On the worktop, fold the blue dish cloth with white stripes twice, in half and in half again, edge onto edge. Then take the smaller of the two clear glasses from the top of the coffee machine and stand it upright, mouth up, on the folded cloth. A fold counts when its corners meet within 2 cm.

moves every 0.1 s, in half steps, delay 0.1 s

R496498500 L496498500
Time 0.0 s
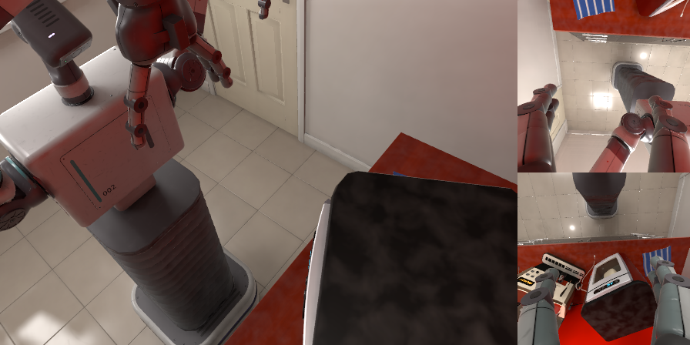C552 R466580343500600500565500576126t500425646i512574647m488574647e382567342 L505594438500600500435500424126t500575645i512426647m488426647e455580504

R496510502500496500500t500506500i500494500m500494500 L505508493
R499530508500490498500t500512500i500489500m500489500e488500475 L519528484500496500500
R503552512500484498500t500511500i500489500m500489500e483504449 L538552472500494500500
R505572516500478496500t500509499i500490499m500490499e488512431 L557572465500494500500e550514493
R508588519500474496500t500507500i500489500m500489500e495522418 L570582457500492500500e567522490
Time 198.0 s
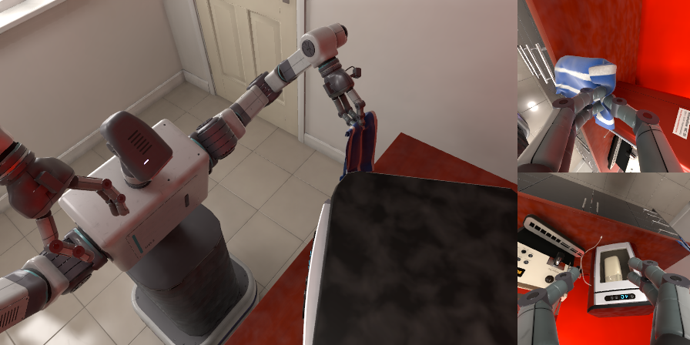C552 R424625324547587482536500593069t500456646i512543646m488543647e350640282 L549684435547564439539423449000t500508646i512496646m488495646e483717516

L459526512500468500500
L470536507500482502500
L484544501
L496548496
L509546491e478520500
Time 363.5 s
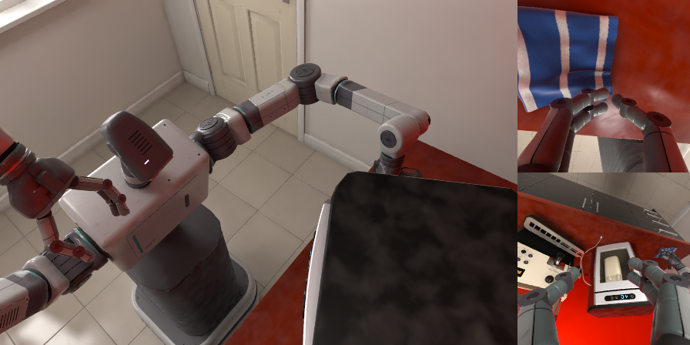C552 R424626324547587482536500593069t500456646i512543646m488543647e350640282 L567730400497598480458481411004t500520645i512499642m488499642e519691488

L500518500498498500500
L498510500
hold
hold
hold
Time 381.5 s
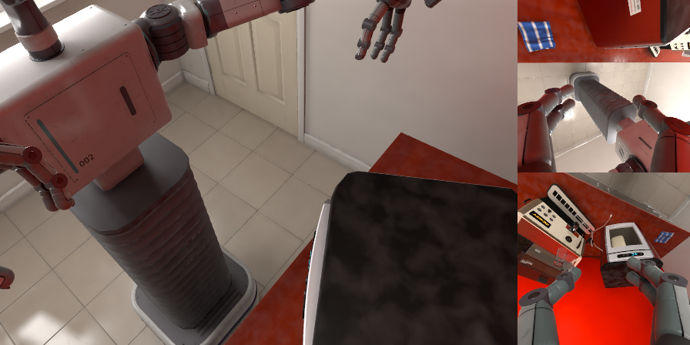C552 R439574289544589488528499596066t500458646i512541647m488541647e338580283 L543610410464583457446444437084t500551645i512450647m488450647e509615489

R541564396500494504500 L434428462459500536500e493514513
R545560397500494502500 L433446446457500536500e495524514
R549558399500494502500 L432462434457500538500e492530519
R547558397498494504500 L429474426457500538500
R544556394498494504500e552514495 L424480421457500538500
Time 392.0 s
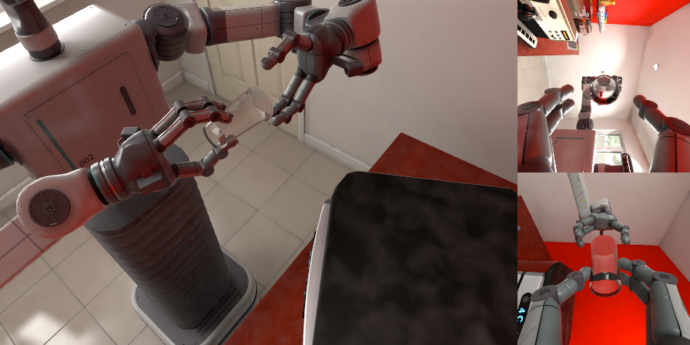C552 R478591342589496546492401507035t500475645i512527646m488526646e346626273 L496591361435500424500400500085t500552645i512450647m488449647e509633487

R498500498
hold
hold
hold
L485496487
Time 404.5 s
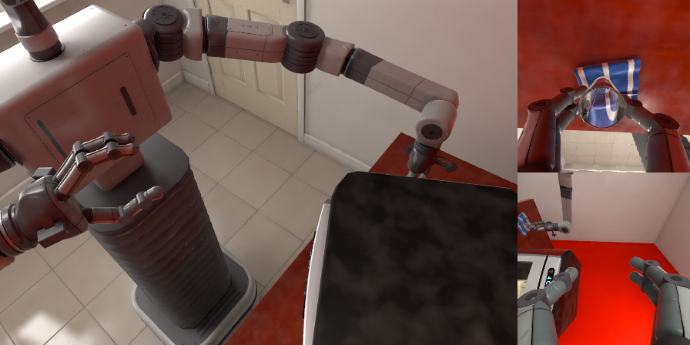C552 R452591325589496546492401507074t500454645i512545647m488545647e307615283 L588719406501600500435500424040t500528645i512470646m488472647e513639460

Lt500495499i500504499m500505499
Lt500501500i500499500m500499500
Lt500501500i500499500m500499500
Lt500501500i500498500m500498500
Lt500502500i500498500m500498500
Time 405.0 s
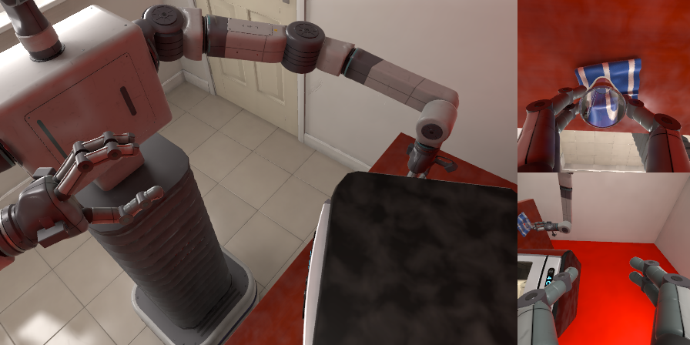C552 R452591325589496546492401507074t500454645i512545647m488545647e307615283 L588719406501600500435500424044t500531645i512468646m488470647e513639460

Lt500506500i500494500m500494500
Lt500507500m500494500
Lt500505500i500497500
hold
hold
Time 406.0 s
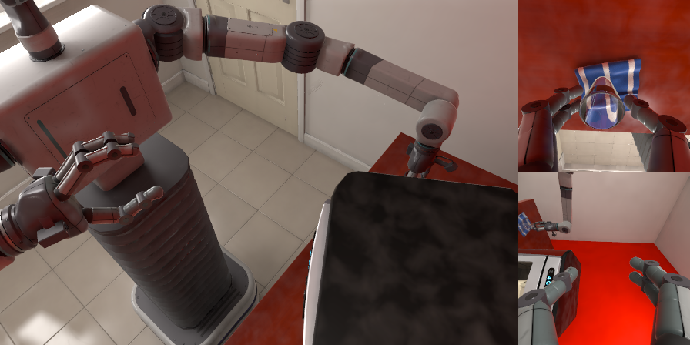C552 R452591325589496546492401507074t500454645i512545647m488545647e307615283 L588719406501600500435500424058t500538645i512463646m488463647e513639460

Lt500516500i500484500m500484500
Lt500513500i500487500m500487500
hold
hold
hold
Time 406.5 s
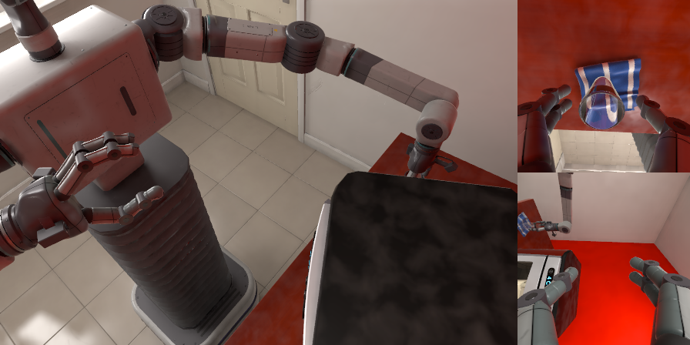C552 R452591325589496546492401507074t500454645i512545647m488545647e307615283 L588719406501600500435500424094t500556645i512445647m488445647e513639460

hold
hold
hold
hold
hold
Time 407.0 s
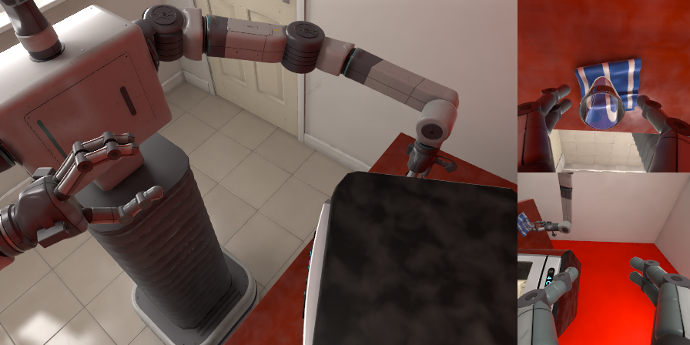C552 R452591325589496546492401507074t500454645i512545647m488545647e307615283 L588719406501600500435500424095t500557645i512445647m488445647e513639460

L496478500
L496454498
L496436498
L494432501
L495432507500502500500
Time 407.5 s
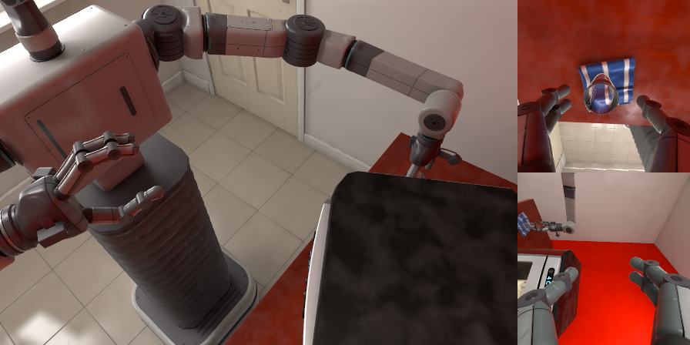C552 R452591325589496546492401507074t500454645i512545647m488545647e307615283 L587710406501600500435500424095t500557645i512445647m488445647e514636463

L497430514
L496422526
L495412537
L492406541
L490410539
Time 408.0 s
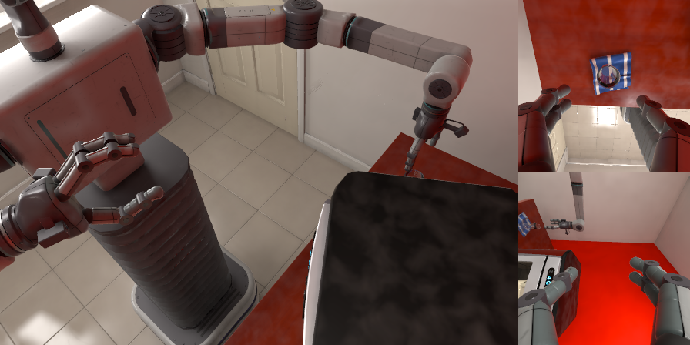C552 R452591325589496546492401507074t500454645i512545647m488545647e307615283 L587689412501600500435500424095t500557645i512445647m488445647e514629471

L489424535
L490440527
L493462517
hold
hold
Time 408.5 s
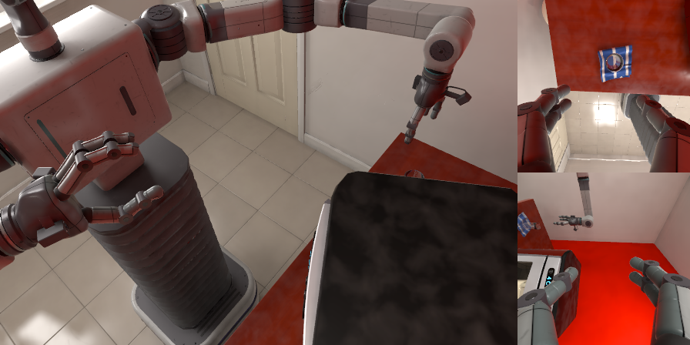C552 R452591325589496546492401507074t500454645i512545647m488545647e307615283 L585674419501600500435500424095t500557645i512445647m488445647e512623479

hold
hold
hold
hold
hold
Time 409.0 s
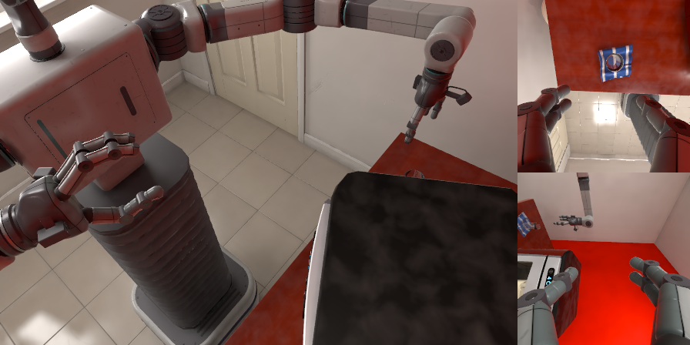C552 R452591325589496546492401507074t500454645i512545647m488545647e307615283 L585674419501600500434500424095t500557645i512445647m488445647e512623479

hold
hold
hold
hold
hold
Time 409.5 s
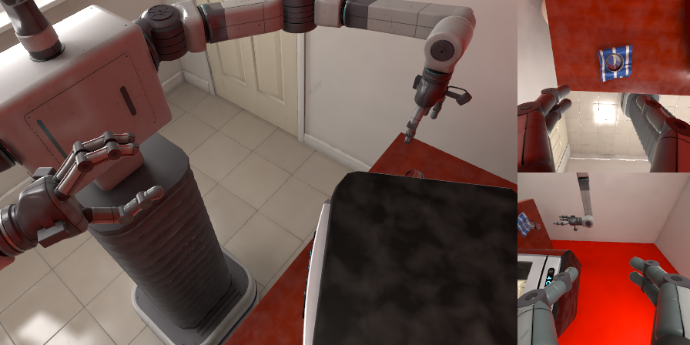C552 R452591325589496546492401507074t500454645i512545647m488545647e307615283 L585674419501600500435500424095t500557645i512445647m488445647e512623479

hold
hold
hold
hold
hold
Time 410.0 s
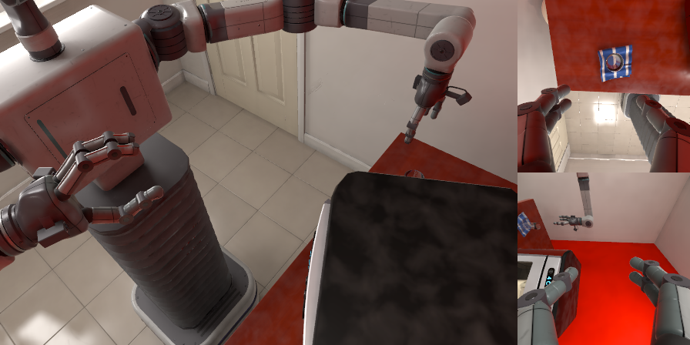C552 R452591325589496546492401507074t500454645i512545647m488545647e307615283 L585674419501600500434500424095t500557645i512445647m488445647e512623479

done
